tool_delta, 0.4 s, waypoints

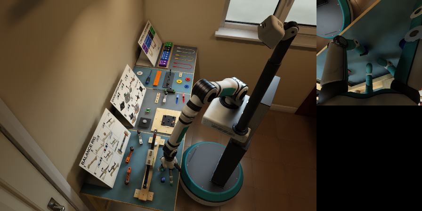R 80 1367 632, 0 100 0, -99 0 17, 42, tips 0 -29 132, 113 -36 129, 17 24 133, -17 23 132, -109 -35 132. Base. Camera 1378, 1 76 65, 100 -1 0

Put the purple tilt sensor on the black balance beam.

R499491497500500515501t500500501i500500500m500500500r500500500l496499496
